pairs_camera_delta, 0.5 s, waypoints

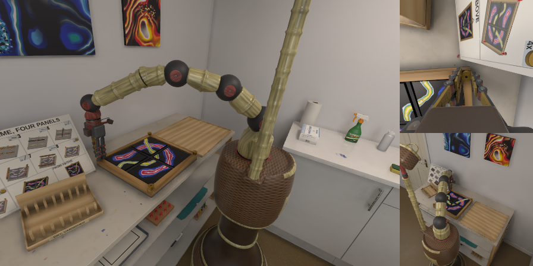R -519 113 975, -10 89 44, -84 -31 44, 24. Base. Camera 1515, 10 -89 -45

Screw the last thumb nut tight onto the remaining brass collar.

position x=+0 y=+0 z=+0 rotation rx=-7.5 ry=+61.4 rz=+31.0 grip=-24 | base forward=+0 left=+0 turn_left=+0.0
